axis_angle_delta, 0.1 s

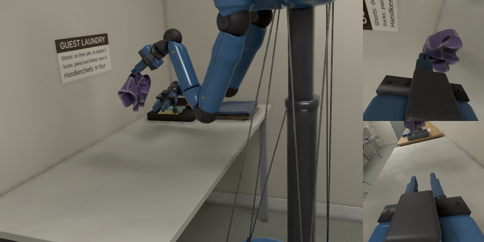R 559 -119 174, 3 97 -25, 100 -3 0, 36. L 549 85 389, 82 0 -57, -57 0 -82, 2. Base. Camera -256 1502 601, 38 -88 -27, -92 -38 -8

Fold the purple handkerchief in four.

right position: 0.0 -0.4 -0.1; rotation: 1.00 -0.08 -0.03 0.3
left position: 0.0 -0.6 0.0; rotation: 0.99 0.02 0.11 0.4; gripper: 0.0
base: 0.0 -3.5 0.0
